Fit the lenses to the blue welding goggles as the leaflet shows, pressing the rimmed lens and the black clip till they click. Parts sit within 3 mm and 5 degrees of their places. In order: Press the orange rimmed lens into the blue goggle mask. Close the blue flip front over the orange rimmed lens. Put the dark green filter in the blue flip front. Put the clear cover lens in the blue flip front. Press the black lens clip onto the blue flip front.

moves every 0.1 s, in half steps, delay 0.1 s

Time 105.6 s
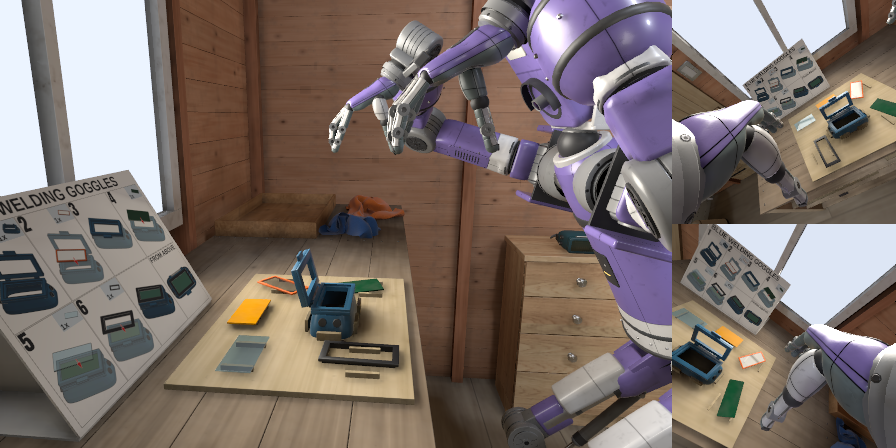C513 R515518489500600500400500508096t515488623i521606624m504606625r487607622e556511549 L535511400500600500600500492096t515512623i521394624m504394625r487393622e580518353

hold
Lm500502500
Li498500500m500519499r500511501
Li496500500m500544485r500542494
Li495500500m502555462r502563467
Lm502540457r503550448
Li498500500m502517470r502522457
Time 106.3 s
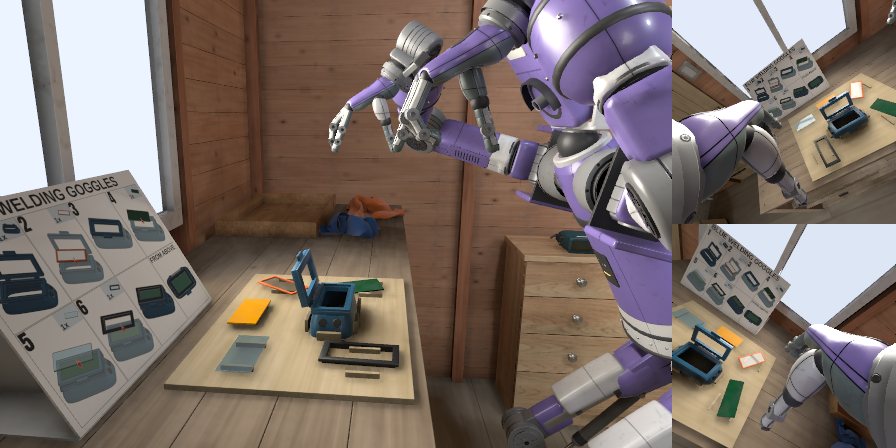C513 R515518489500600500400500508096t515488623i521606624m504606625r487607622e556511549 L535511400500600500600500492073t515512623i516395624m505453590r489457590e580518353

Lr501502478
Lm500501494r500500492
Li500501500m500500495r500500496
R504500511 L494506507500498500500t500494501i500506501r500500498
R508500526e518490531 L488514518500494500500t500489501i500511501e500494502
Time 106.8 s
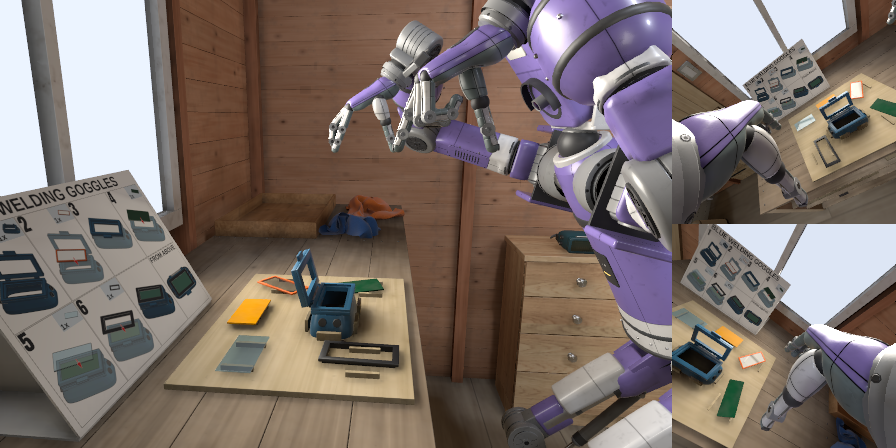C513 R516518490500600500400500508096t515488623i521606624m504606625r487607622e556511549 L534512401500600500600500493069t515511623i515397624m506457575r490460566e580518353

R514500548e535480555 L475528537502490500500t500488501i500514498e499488504
R520498566e550478571 L463540553502484500500t500489499i500514492e485486511
R524500577e559482575 L453552565502480500500t500489493e470486522
R522500583e567484577 L445562574502476500500t500491490i500504492e454490533
R524498583e566494570 L442564577502476502500t500497494i500502495e441498542
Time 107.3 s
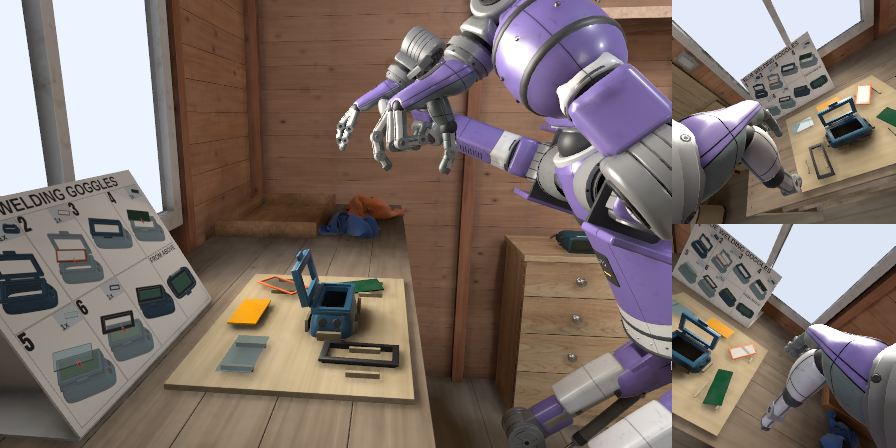C513 R520518507500600500400500508096t515488623i521606624m504606625r487607622e569507566 L524523414500600501600500508039t515491618i516416616m506457574r490460566e574515357

R527498580e560506561 L441566581503476503500t499498494e435500551
R525504571 L441568579503474503500t500496498i500504499r500500499e441494554
R522502564 L439566581503474503500t499498497i499500500r500500501e438492564
R518502549 L441566579502474502500t500500499r500500501e437498572
R511502533 L441566579502476502500t500501499
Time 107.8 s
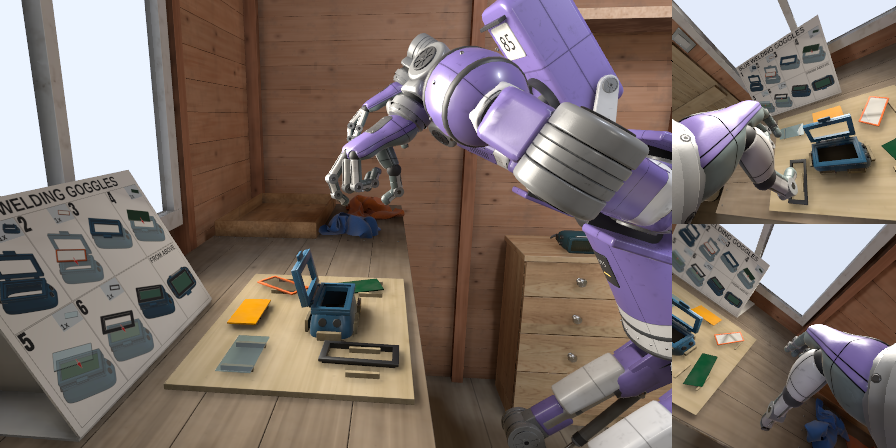C513 R526518524500600500400500508096t515488623i521606624m504606625r487607622e582510579 L509540435498600503595501530035t515488613i515418613m506457574r490460567e558514373

R504500517 L442566577503476503500
L440566577504476501500r500500499
L439564579504474501500
L441562579502474502500
L441564581502476502500
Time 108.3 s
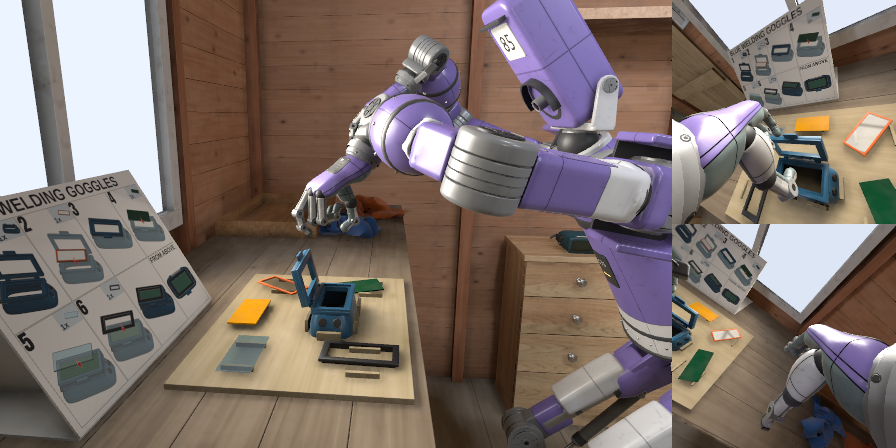C513 R527518526500600500400500508096t515488623i521606624m504606625r487607622e583510580 L494556455497600504586500550036t515489613i515418613m506457574r490460566e544520396

L441568581503476503500e470526608
L442566577503476503500
L442566577502476502500
L447562572502480502500
L455556562502482502500
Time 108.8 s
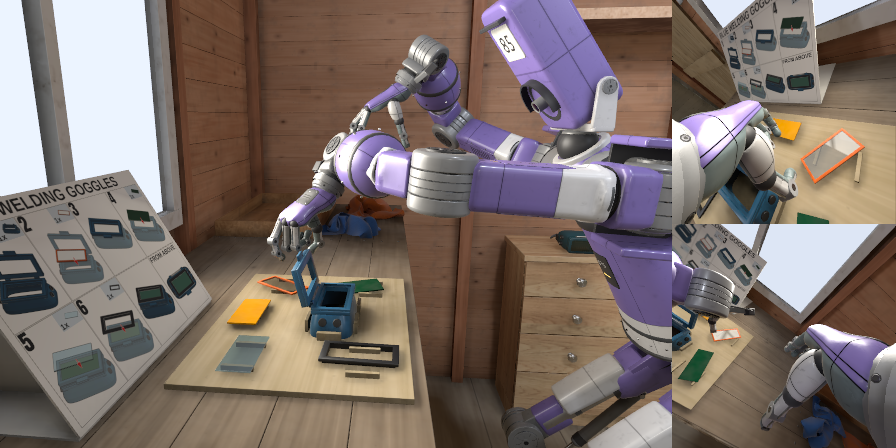C513 R527518526500600500400500508096t515488623i521606624m504606625r487607622e583511580 L479573476495600505574500567036t515489613i515418613m506457574r490460566e539528425

L464548549503486503500
L471538539502490502500
L477528528502492502500
L486518515
L492512506
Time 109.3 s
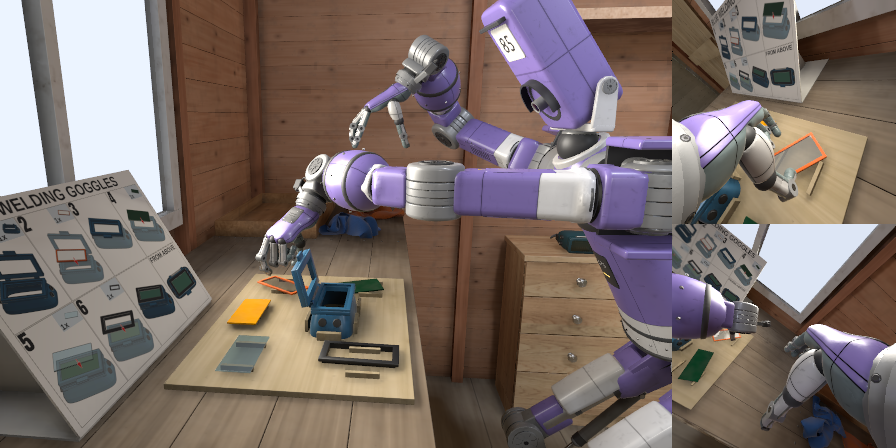C513 R527518526500600500400500508096t515488623i521606624m504606625r487607622e583511580 L472582485494600506568500574036t515489613i515418613m506457574r490460566e542533443

L495506503500498500500
L497504503
hold
hold
L500502500
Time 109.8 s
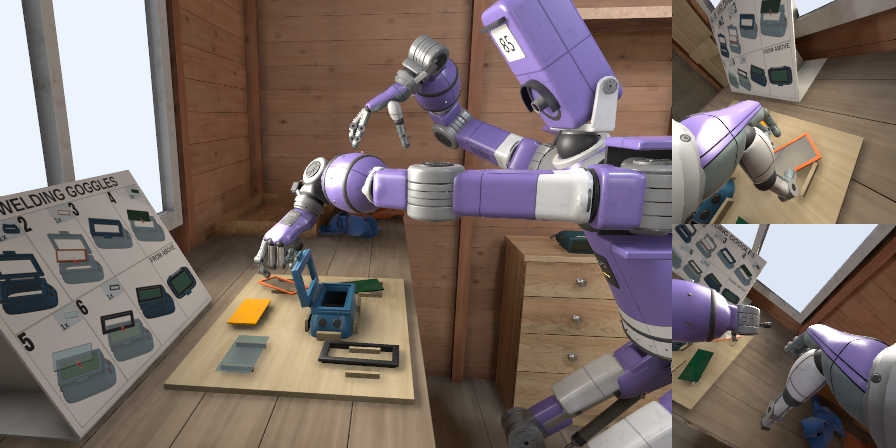C513 R527518526500600500400500508096t515488623i521606624m504606625r487607622e583511580 L471583485494600506567500574036t515489613i515418613m506457574r490460566e543534445

L500512500
L500524502
L498530502502500500500
L497526503
L500520502
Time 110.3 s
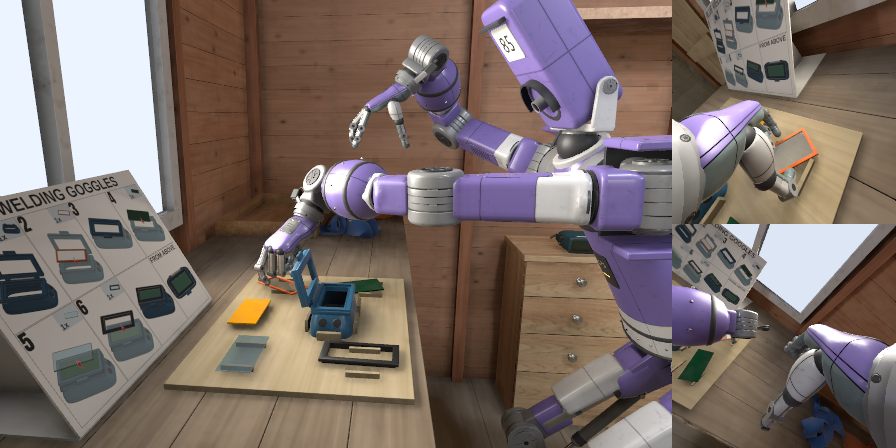C513 R527518526500600500400500508096t515488623i521606624m504606625r487607622e583511580 L471589486493600506567500574036t515489613i515418613m506457574r490460566e543537446

L502514502
hold
hold
Lt501497496i501503496
Lt501495494i501505494
L498502500
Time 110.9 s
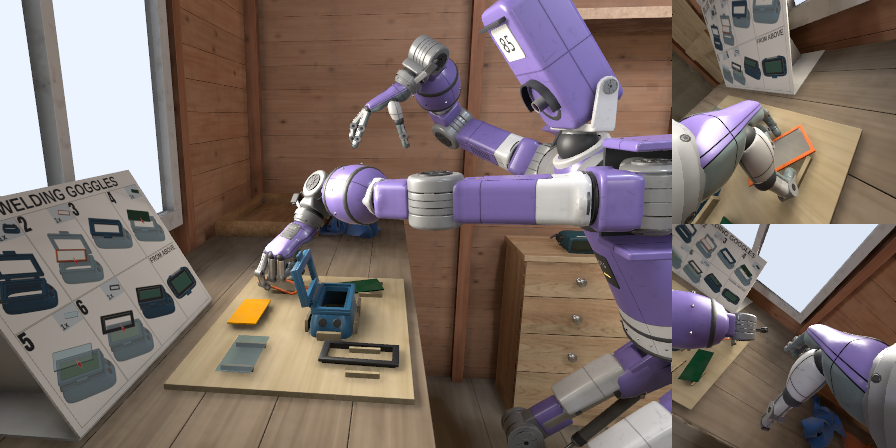C513 R527518526500600500400500508096t515488623i521606624m504606625r487607622e583511580 L471590486494600506567500574033t515487610i515420611m506457574r490460566e543538446

Lt501496498i501504498
Li500501499
Lt500496500i500503499m500500498r500500498
Lm500500497r500500497
L500500500t500495499i501505499m500500497r500500497
L502498500t500494499i501506499m500500497r500500497
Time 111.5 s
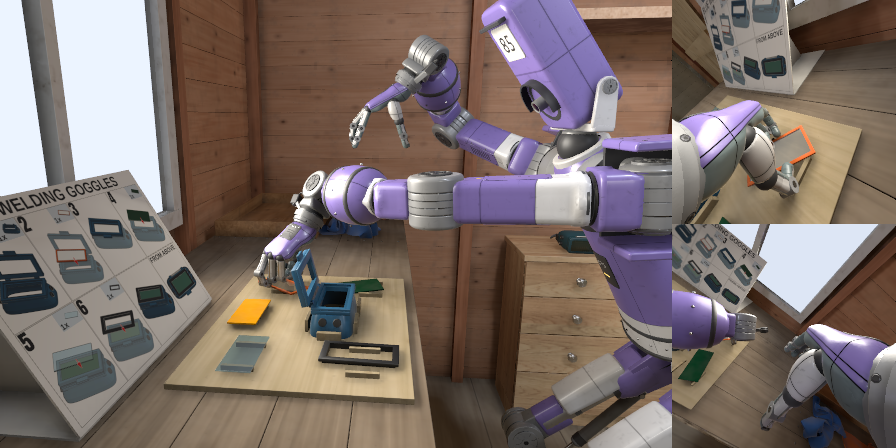C513 R527518526500600500400500508096t515488623i521606624m504606625r487607622e583511580 L471590486493600506567500574028t516483607i516423607m506457572r490460563e543538446

L502488500t500494498m500500497
L500474500t500493498i501507498m500500497r500499497
L501456496500504500500t500492498i501508498m500500497
L504438493498506502500i501509497m500500497r500499498
L507416487497508503500
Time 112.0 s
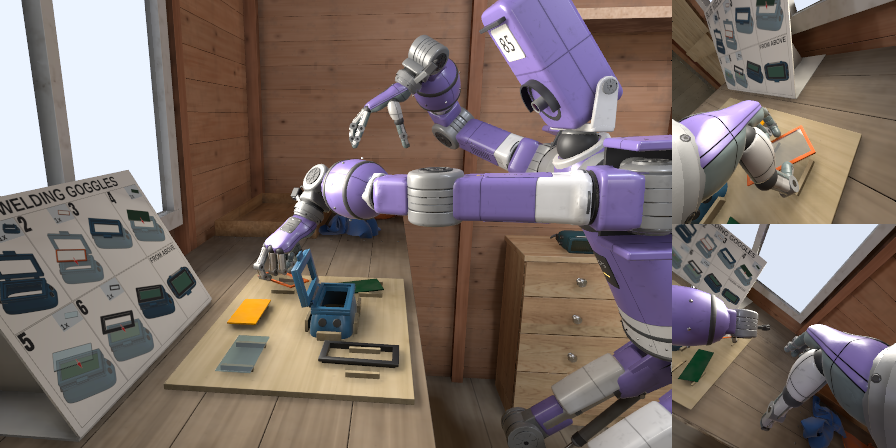C513 R527518526500600500400500508096t515488623i521606624m504606625r487607622e583511580 L471584486493600506568500573028t516482607i516423608m506457567r490459559e542534443

L514404485497512503500t500491498i501511497m500499498r500499498
L520402476497518503500e489446438
L525412469495522505500t500491497m500499498r500499498e492448426
L532436460494528509500
L537464455492534508500
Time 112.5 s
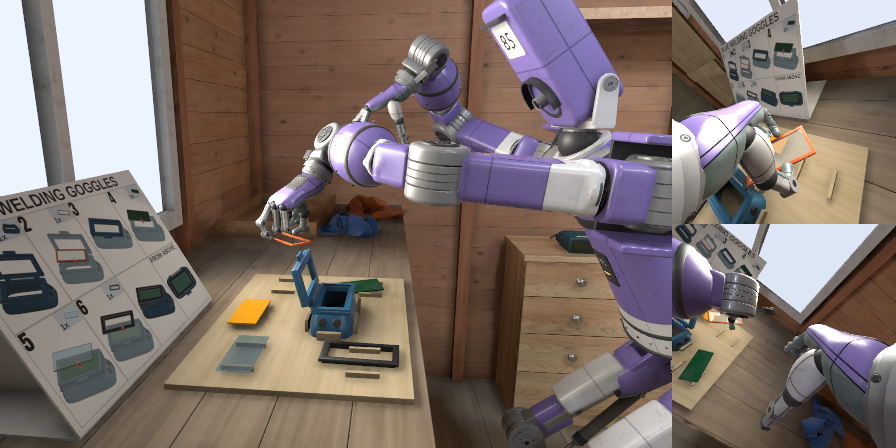C513 R527518526500600500400500508096t515488623i521606624m504606625r487607622e583511580 L476561480489599504578506562028t516482607i516423608m506455564r490457557e539522426

L540478450492536510500
L545492447492538510500
L547502445493538511500
L547504445492538508500
L547504445492538508500e531502400
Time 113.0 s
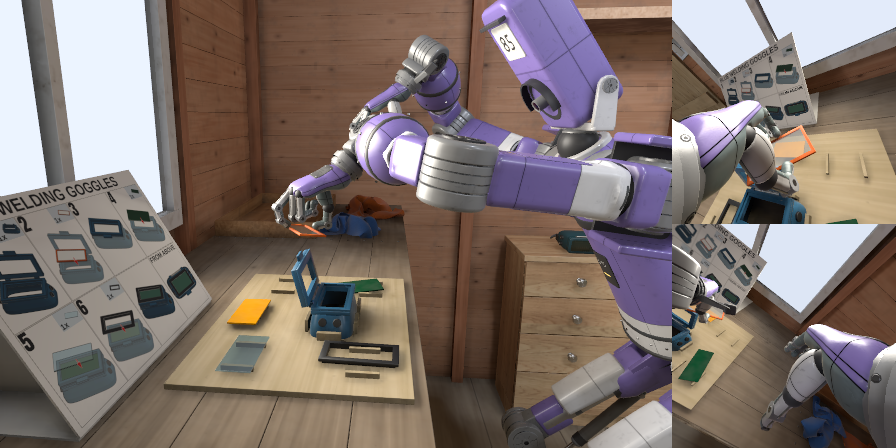C513 R527518526500600500400500508096t515488623i521606624m504606625r487607622e583511580 L487557467479598503593519533028t517482607i516422608m506455563r490457556e542522399

L545504445492538510500e539502398
L543512444493538511500e546510404
Re502496502 L540522448493536511500e550516407
L535546453492532508500
L527562463493526505500
